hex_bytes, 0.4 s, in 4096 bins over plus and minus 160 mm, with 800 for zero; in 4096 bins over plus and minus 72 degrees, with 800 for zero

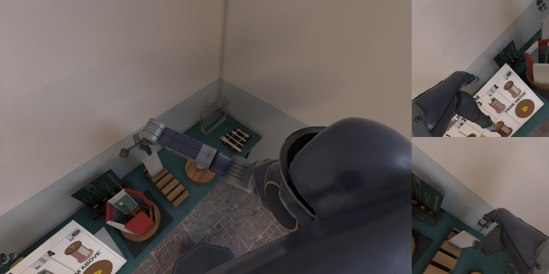R -254 628 408, 0 100 -1, -72 1 69, 23, tips 15 28 124, 23 66 126, 6 66 125, -10 40 66, -21 39 59. L -470 542 -22, 0 100 0, 57 0 -82, 96, tips 15 12 123, 21 -106 124, 4 -106 125, -13 -107 122, -28 -104 102. Base. Camera 886, 0 79 61, 100 0 0

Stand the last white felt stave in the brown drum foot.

7E28109128057FF815C16800800800800800800800800800800800800800800800800800800800800800000800800800800800800800800800800800800800800800800800800
